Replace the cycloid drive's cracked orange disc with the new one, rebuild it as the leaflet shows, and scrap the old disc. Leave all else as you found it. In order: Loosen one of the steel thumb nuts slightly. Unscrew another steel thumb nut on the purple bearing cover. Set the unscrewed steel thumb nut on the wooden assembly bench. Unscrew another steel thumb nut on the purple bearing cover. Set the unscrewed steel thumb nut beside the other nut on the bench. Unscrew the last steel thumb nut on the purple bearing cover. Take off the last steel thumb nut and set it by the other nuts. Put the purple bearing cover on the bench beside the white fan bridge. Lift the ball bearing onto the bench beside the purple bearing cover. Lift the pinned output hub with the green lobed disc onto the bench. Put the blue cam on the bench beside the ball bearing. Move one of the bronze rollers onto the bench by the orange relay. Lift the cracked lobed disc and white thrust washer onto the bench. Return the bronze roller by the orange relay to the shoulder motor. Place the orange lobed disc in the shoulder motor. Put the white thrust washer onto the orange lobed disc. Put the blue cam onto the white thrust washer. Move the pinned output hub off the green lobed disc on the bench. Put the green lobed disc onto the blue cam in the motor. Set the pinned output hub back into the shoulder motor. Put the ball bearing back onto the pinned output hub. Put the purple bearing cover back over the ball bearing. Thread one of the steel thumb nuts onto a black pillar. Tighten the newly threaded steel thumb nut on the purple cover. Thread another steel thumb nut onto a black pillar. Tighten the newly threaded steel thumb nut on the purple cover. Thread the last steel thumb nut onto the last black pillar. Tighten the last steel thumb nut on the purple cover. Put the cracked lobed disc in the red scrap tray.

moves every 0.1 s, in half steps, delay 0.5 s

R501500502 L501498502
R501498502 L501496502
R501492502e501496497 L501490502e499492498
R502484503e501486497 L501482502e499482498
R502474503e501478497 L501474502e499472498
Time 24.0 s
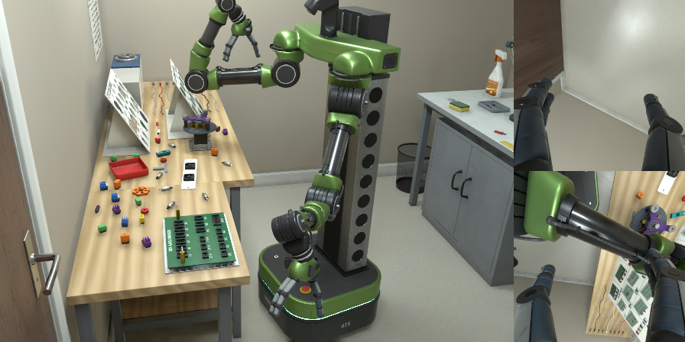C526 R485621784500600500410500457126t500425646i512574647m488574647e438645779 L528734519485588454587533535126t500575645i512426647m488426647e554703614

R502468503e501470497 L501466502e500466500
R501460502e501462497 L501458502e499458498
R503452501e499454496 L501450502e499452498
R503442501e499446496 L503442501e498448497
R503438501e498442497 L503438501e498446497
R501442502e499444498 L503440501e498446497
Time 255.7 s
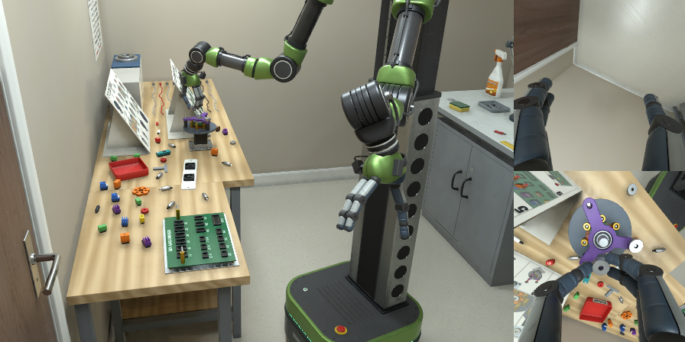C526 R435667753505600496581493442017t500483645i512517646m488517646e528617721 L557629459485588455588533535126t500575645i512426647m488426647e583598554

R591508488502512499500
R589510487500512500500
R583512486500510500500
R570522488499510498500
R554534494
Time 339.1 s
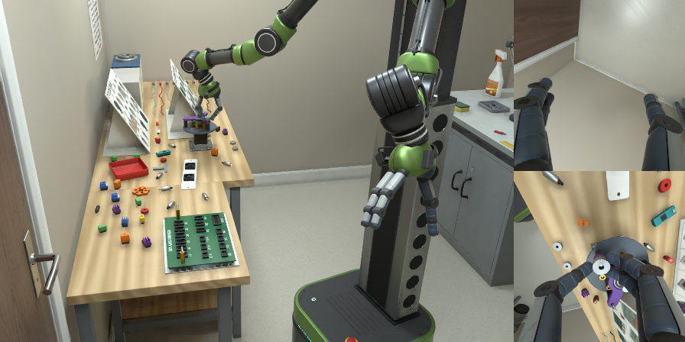C526 R450676746493600500400493494017t500483644i512518647m488516646e514592717 L564618443485588455588533535126t500575645i512426647m488426647e591587538

R501498502501444502500
R501500502500444500500
R499500503500444500500
R501498502501444502500
R500498500501444502500
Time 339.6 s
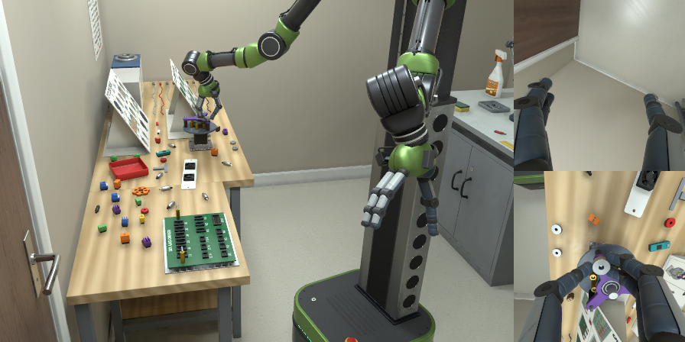C526 R450676746494600496412493452017t500483644i512518647m488516646e517595714 L564618443485588455588533535126t500575645i512426647m488426647e591587538

R500500500501446502500
R498500501500446500500
R500500500500444500500
R500498500500444500500
R500500500501444502500
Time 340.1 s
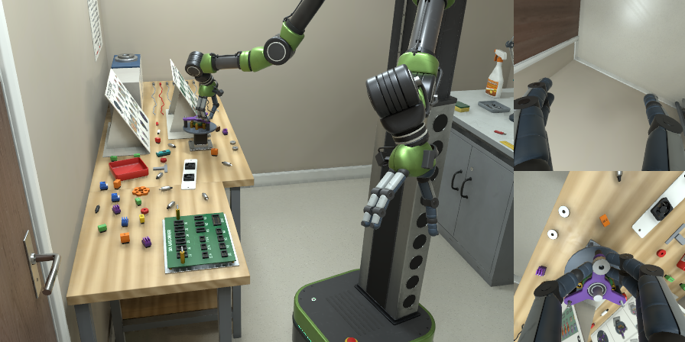C526 R450675747496600494441493420017t500483644i512518647m488517646e522598711 L564618443485588455588533535126t500575645i512426647m488426647e591587538

R500500500501446502500
R500500500499446503500
R500500500498444501500
R500500500500444500500
R500500500500444500500
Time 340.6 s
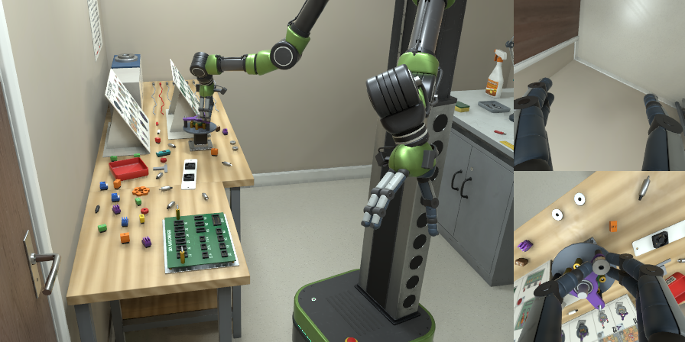C526 R450675746499600493480493402017t500483644i512517647m488516646e528602708 L564618443485588455588533535126t500575645i512426647m488426647e591587538

R500500500501446502500
R500500500499444503500
R500500500498446501500
R500500500500448500500
R502500499500452500500
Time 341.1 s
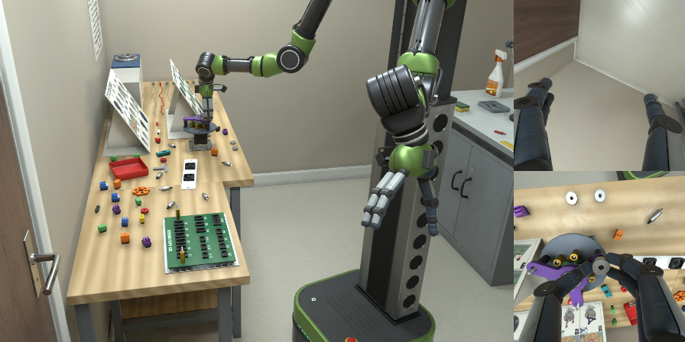C526 R449676746502600493524493403017t500483644i512517647m488516646e534604707 L564618443485588455588533535126t500575645i512426647m488426647e591587538

R502500499500462500500
R500500500498472501500
hold
hold
hold
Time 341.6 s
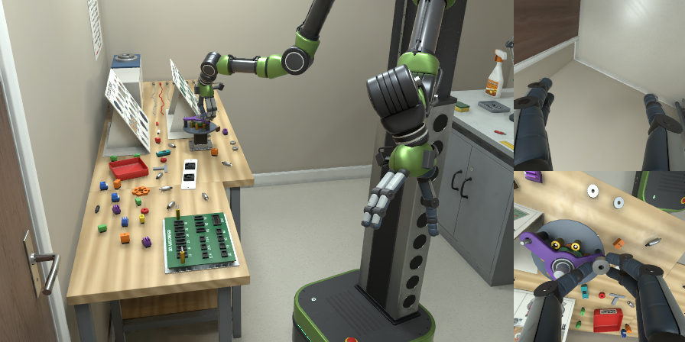C526 R449676746505600495561493421017t500483644i512517647m488516646e538606707 L564618443485588455588533535126t500575645i512426647m488426647e591587538

hold
hold
hold
hold
hold
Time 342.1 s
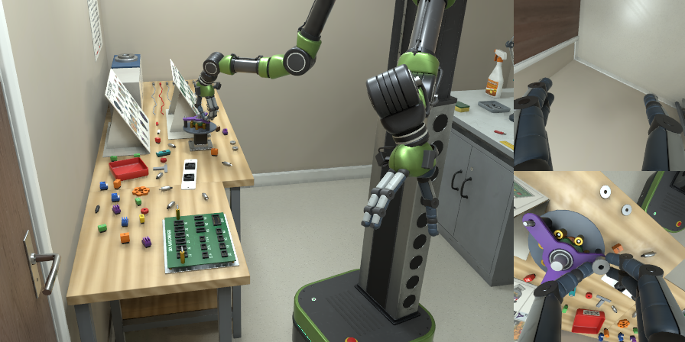C526 R449676746505600495576493435017t500483644i512517647m488516646e539606707 L564618443485588455588533535126t500575645i512426647m488426647e591587538

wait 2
R501498502
R501494502
R503492501
R503488501
R503486501
R501484502
R501486502
R501488502
R501490502
R503492501
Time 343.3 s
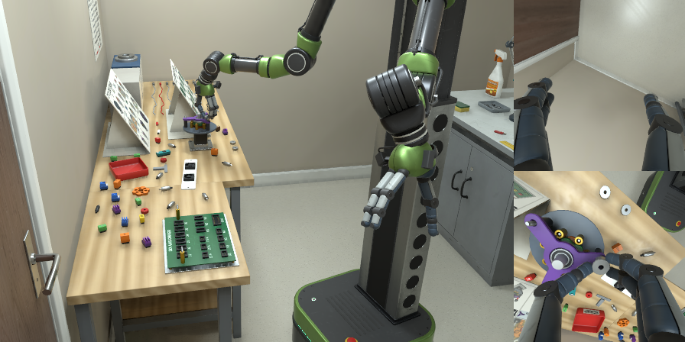C526 R449674746505600495576493435017t500483644i512517647m488516646e540607707 L564618443485588455588533535126t500575645i512426647m488426647e591587538

R503494501
hold
hold
R501498502
hold
